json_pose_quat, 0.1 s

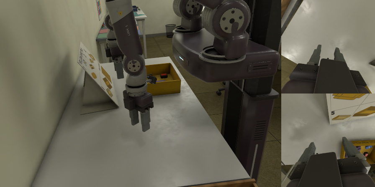R 386 -146 198, 0 -1 -100, 13 -99 1, 92. L 320 170 119, 0 0 -100, 61 -79 0, 46. Base. Camera 334 807 556, -3 -89 -45, -99 8 -8
{"right": {"position": [0.386, -0.146, 0.198], "rotation": [0.003, 0.998, 0.064, 0.000], "gripper": 0.092}, "left": {"position": [0.320, 0.170, 0.119], "rotation": [0.002, -0.947, -0.320, 0.001], "gripper": 0.046}, "base": [0.000, 0.000, 0.000]}

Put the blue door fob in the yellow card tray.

{"right": {"position": [0.385, -0.126, 0.198], "rotation": [-0.001, 0.996, 0.094, 0.000]}, "left": {"rotation": [0.001, -0.947, -0.320, 0.001]}}
